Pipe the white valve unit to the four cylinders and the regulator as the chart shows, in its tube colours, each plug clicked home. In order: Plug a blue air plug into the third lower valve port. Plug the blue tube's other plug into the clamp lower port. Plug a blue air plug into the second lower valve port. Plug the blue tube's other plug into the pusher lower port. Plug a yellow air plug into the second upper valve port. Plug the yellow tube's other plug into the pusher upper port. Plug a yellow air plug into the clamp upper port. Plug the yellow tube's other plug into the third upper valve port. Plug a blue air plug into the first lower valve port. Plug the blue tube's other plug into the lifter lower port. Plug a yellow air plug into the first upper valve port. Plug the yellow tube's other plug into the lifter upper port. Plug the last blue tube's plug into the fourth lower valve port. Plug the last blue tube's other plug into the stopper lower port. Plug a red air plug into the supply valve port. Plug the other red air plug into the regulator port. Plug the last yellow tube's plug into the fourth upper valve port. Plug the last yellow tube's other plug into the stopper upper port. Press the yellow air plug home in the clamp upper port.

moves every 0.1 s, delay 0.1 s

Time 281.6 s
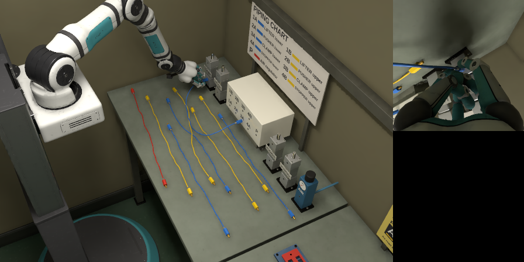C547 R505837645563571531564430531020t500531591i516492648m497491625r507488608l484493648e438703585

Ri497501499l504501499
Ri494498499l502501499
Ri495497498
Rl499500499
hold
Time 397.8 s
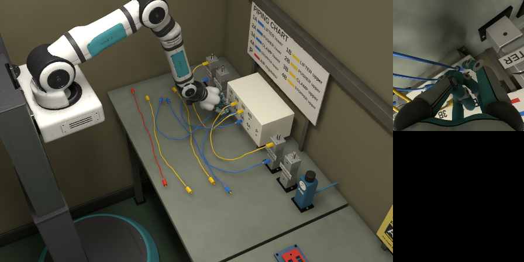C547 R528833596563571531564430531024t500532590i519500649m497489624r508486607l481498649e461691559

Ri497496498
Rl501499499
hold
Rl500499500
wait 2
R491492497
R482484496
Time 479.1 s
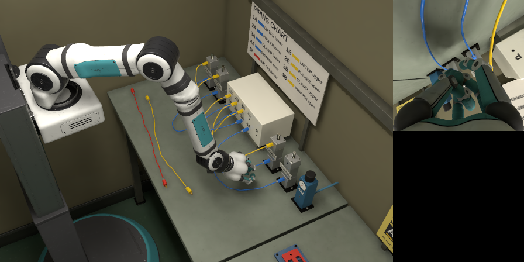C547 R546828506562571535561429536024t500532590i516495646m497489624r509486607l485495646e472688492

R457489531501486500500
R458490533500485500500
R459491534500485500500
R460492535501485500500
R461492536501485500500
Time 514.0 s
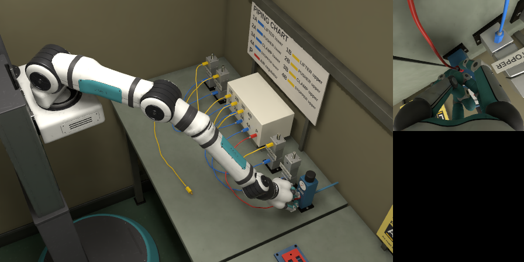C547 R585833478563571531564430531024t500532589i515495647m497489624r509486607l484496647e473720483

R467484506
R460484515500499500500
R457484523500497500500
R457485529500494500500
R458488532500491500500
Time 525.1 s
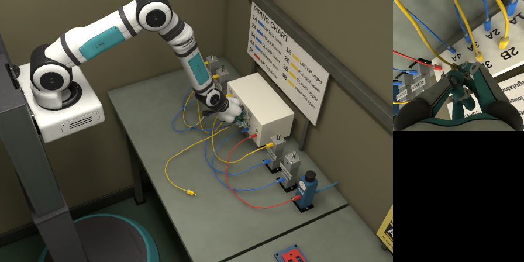C547 R544817561556578529569437536024t500532590i509499645m497489624r509486607l490499645e467676532

R505499502
R504498502
R504498502
R505497502
R506497502
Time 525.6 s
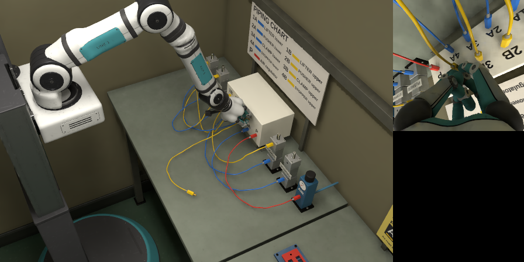C547 R547817562556578530568437537024t500532589i509498645m497489624r509486607l490497645e468677532

R504498502
hold
hold
hold
Ri507498500l493498500
hold
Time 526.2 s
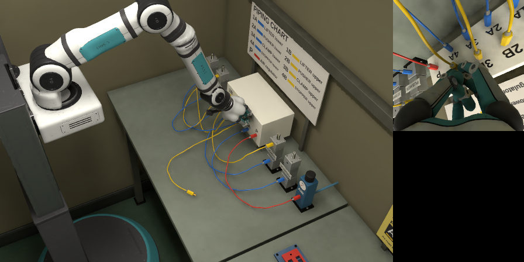C547 R548817563555578530569437537024t500532589i509497646m497489624r508486607l490496645e468678532

Ri508498500l492498500
Ri506498501l494498501
Ri502499501l499500501
Ri499500501l502501501
hold
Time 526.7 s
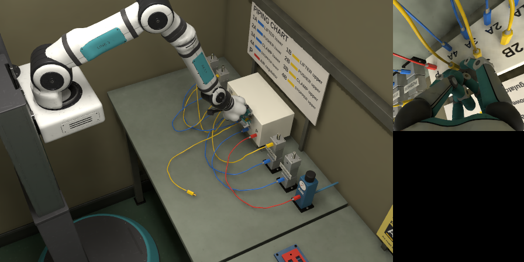C547 R549817563556577530568437537024t500532590i517494646m497489624r509486607l482493646e468678532

hold
hold
hold
R494499497501501498500
R488499494502502497500
R485500492502502496500
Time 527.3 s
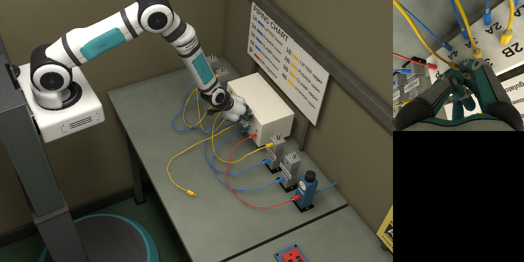C547 R548817563557577530568436536024t500532589i516495646m497489624r508486607l484494646e468678532

R486500492502502495500
R488504494502502495500
R492507496502502496500
R495506498
hold
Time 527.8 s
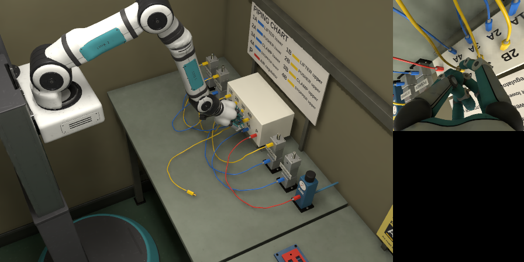C547 R542819560563571530564430531024t500532590i516495646m497489624r509486607l484494646e468678532

R499499499
hold
Ri493503499l507503499
hold
Ri493503499l507503499
Ri496501500l504501500
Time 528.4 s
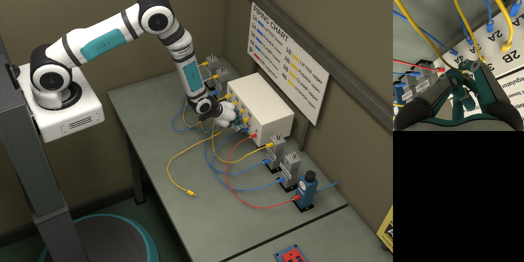C547 R542819560564571530564429531024t500532589i511497646m497489624r509486607l489496646e468679532

Ri498500501l502501501
hold
hold
hold
hold
hold
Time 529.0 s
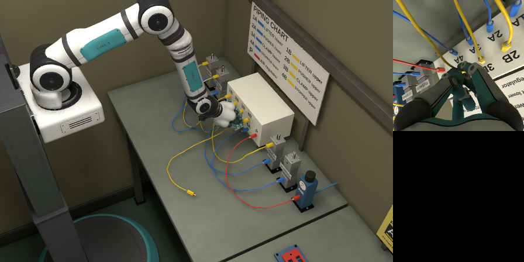C547 R541819560564571530564429531024t500532589i509497647m497489624r508486607l491497647e468679532

R505499502
R509498504
R509498504
R510497504i498504499l502503499
R511497505i497508498l502507498
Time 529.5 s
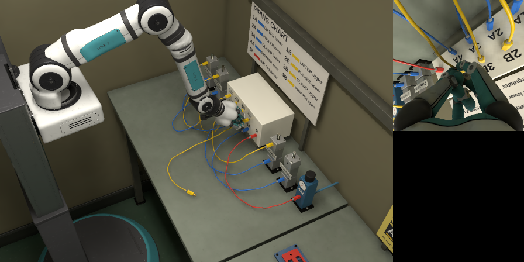C547 R543819560563571530564430531024t500532590i509493647m497489624r509486607l492494647e469679532

R512496506i497513496l502511497
R513496506i495515495l503514496
R514495506i494515495l505514496
R512495505i493515494l506515495
R512494505
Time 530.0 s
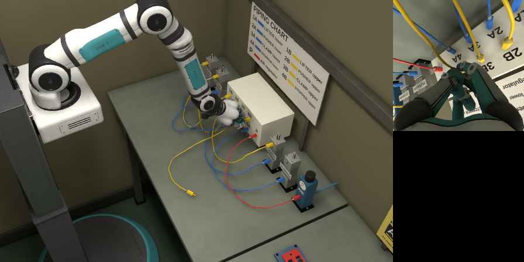C547 R544818561562572530565431531024t500532589i508496647m497489624r509486607l492496647e468679533

R508496503
R504497502
R504497502
Ri500499500l500498500
Ri500496500l501495500
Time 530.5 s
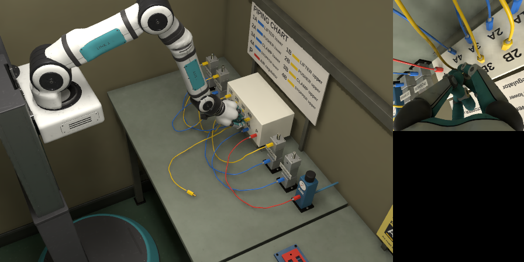C547 R543819561563572530565431531024t500532589i508500647m497489624r509486607l492500647e468679532

Ri499495499l501494499
Ri499500499l501499499
Ri505498500l495497500
Ri508499501l492499501
Ri509501501l491501501
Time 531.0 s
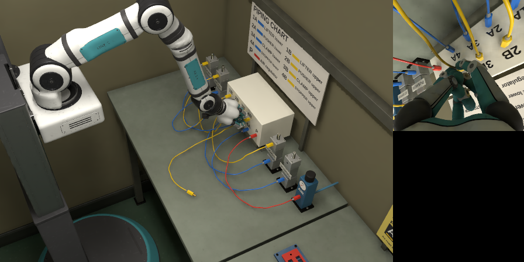C547 R545818561564571530564430531024t500532589i510491646m497489624r509486607l491491646e468679533

Ri510503502l490503502
Ri503503501l494505502
Ri498501500l501502500
Ri496501499l504501499
hold
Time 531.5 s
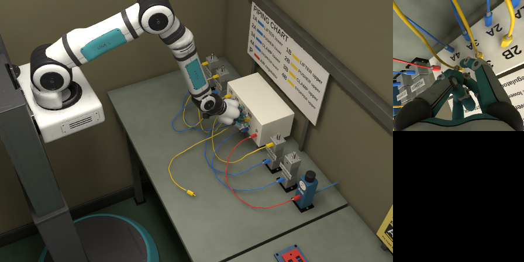C547 R545818562564571530564429531024t500532589i517493648m497489624r508486607l482494648e468679533

Ri499501499
hold
hold
R492493494
R483486488
R475481480500503499500
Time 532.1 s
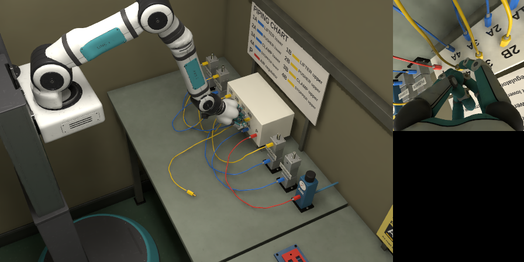C547 R543816560564571530564429531024t500532590i515495647m497489624r509486607l485495647e468678532

R469481473500507500500
R467484469500512500500
R467488467500517500500
R467492467500519499500
R468495466500519499500
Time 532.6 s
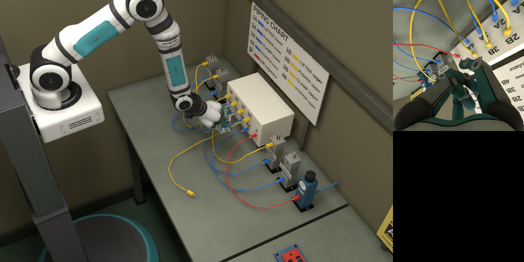C547 R527808545569571517568429517024t500532589i515495647m497489624r508486607l485495647e462665528

R469497465500519500500
R469499465500520500500
R469502465500520499500
R469505465500519499500
R470508465499519500500
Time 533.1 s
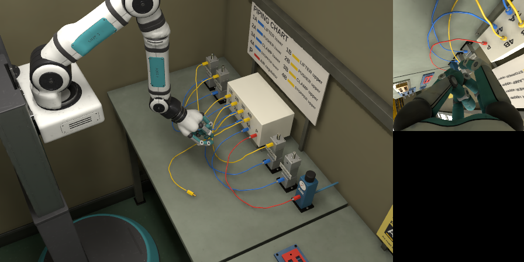C547 R511808526571570493570428493024t500532590i515495647m497489624r509486607l485495647e460662528

R471511465499520500500
R472515466500520499500
R474519467500519499500
R475525469499519500500
R477531472499518500500
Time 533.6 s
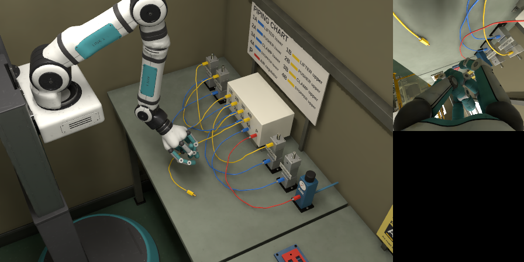C547 R496816507565570469563428470024t500532589i515495647m497489624r509486607l485495647e465669529

R481537477500512500500
R485540482500506500500
R491535489500503500500
R496526495
R498514499
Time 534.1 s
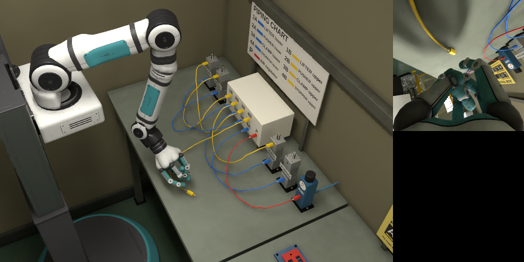C547 R489834498559569459557428460024t500532589i515495647m497489624r509486607l485495647e474691528

hold
hold
hold
R504503495
R509507492
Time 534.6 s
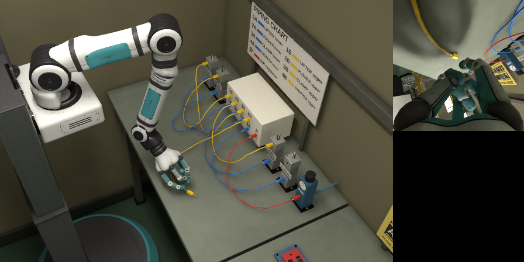C547 R489837498559569459557428460024t500532589i515495647m497489624r509486607l485495647e475695528

R510513491
R507517494
R503517497
R500512499
hold
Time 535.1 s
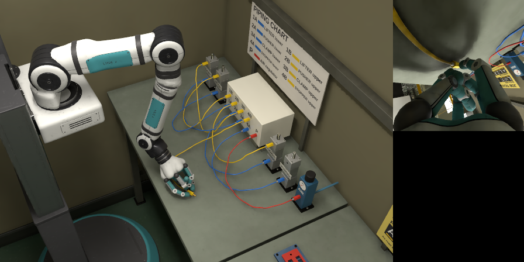C547 R493845495559569459557428460024t500532589i515495647m497489624r508486607l485495647e477701523

R499501499
hold
hold
Ri493503499l508503499
Ri487505494l513505493
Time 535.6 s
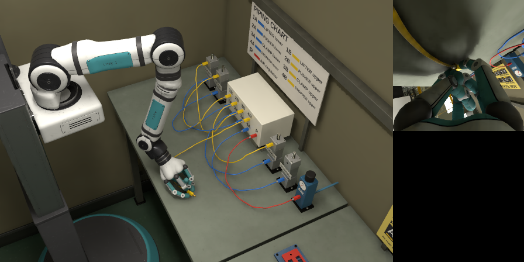C547 R492846494559569459557428460024t500532589i515495647m497489624r509486607l485495647e477703523

Ri487505493l514505492
Ri484504490l516505490
Ri484502490l516503490
Ri484501490l516501490
hold
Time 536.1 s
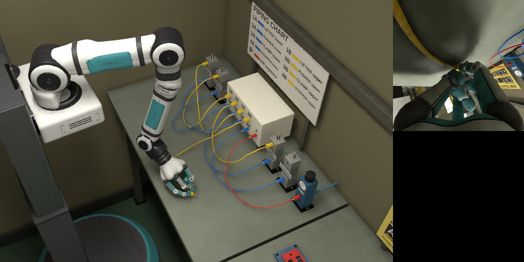C547 R492846494559569459557428460024t500532589i510499645m497489624r508486607l490500645e477703523

hold
hold
R502491500
R506481500500499500500
R515472499500497501500
